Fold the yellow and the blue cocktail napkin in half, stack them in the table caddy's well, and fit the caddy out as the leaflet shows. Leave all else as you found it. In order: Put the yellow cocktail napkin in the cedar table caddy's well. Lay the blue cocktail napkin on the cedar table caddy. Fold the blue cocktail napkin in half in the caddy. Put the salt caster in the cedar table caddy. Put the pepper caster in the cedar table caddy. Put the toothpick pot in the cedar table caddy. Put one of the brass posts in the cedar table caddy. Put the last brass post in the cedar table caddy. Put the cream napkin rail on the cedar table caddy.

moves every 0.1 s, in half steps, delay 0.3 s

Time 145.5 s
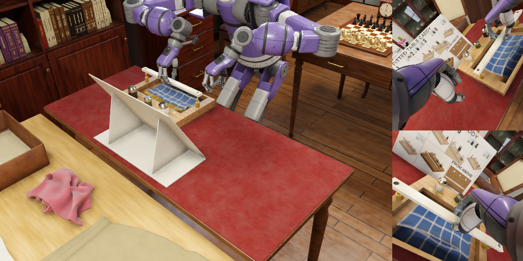C535 R465703632500600500429500429017t515528625i524560625m506561625r490543556e427652701 L512691590500600500595500532028t515475624i523432625m507432625r490460566e610648589

R497514499500500500500
R500512500
R502508499
hold
hold
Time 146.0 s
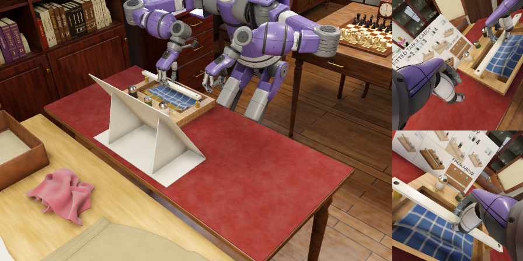C535 R464707632500600500429500430017t515528625i524560625m506561625r490543556e427654702 L512691590500600500595500532028t515475624i523432625m507432625r490460566e610648589

hold
R500506500
R500512500
R500516500
R501514502
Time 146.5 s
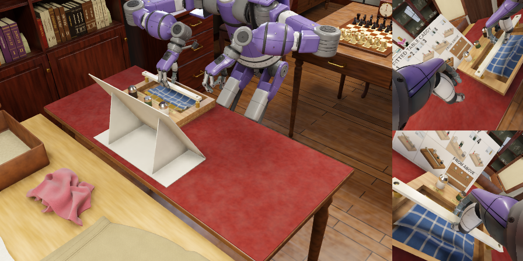C535 R464708632500600500429500430017t515528625i524560625m506561625r490543556e427654702 L512691590500600500595500532028t515475624i523432625m507432625r490460566e610648589

R501510502
hold
hold
Rt501506499i500497499m500498499
Rt500499500i500499500m500499500
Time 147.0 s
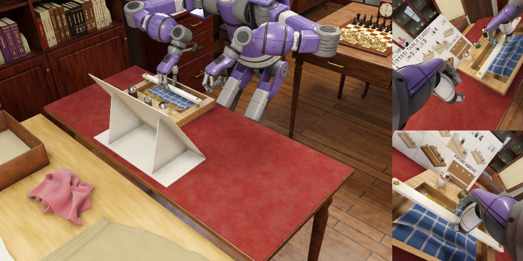C535 R464711632500600500429500430019t515527625i524561626m506561625r490543556e427656702 L512691591500600500595500532028t515475624i523432625m507432625r490460566e610648589

Ri500501500m500501500
Rt500499500i500502500m500502500
Rt500498500i500503500m500503500
Rt500497500i500503500m500503500
Rt500492500i500510500m500510500r500499504
Ri500511500m500510500r500498506
Rt500496500m500508500r500497507
Rr500499505
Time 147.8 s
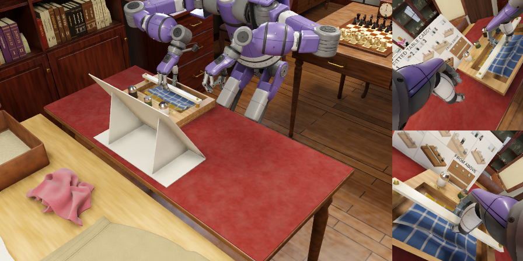C535 R464711632500600500429500430028t515523625i524566626m507566625r490542556e427656702 L512691590500600500595500532028t515475624i523432625m507432625r490460566e610648589

Rr500500504
hold
Rr500500502
hold
hold
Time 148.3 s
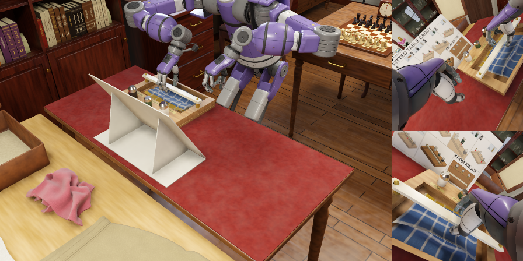C535 R464711632500600500429500430041t515519625i524575626m507574625r490540565e427656702 L512691590500600500595500532028t515475624i523432625m507432625r490460566e610648589

R500488500t500496500i500505500m500505500
R500470500t500491500i500510500m500510500
R500444500
R505424504
R517410518
R533412534
R547426545e506432490
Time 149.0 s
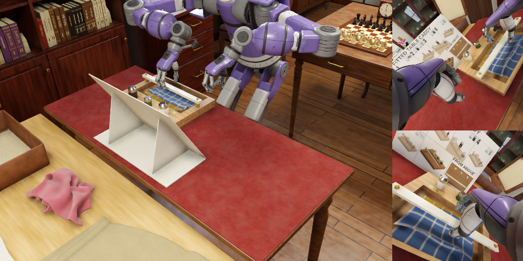C535 R464703632500600499429500430057t515511625i524584626m507583625r490540566e427650702 L512691590500600500595500532028t515475624i523432625m507432625r490460566e610648589

R551440549e510412490 Le500504500
R542458540e511418496
R527474526e511448496
R511490512
hold
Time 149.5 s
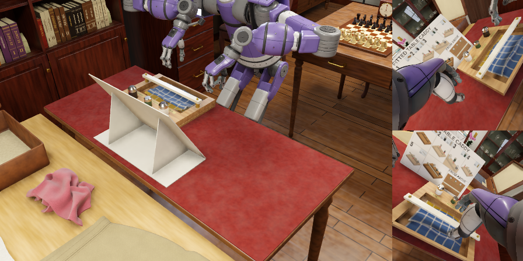C535 R474683641500600499429499430059t515510625i524584626m507584625r490540566e428632700 L512691590500600500595500532028t515475624i523432625m507432625r490460566e610649589

R500500500
hold
hold
hold
hold
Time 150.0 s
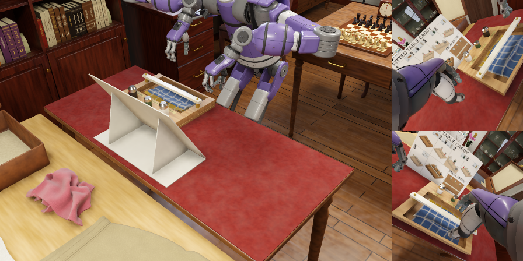C535 R477681644500600500429500430059t515510625i524584626m507584625r490540566e429630700 L512691590500600500595500532028t515475624i523432625m507432625r490460566e610649589

hold
hold
hold
hold
hold
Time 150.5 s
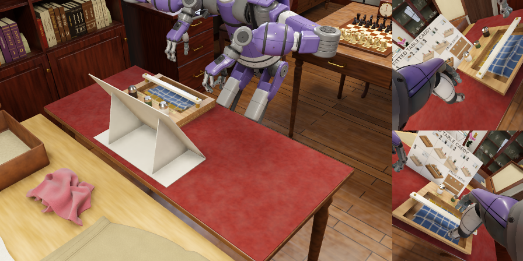C535 R477681644500600500429500430059t515510625i524584626m507584625r490540566e429630700 L512691591500600500595500532028t515475624i523432625m507432625r490460566e610649589

done
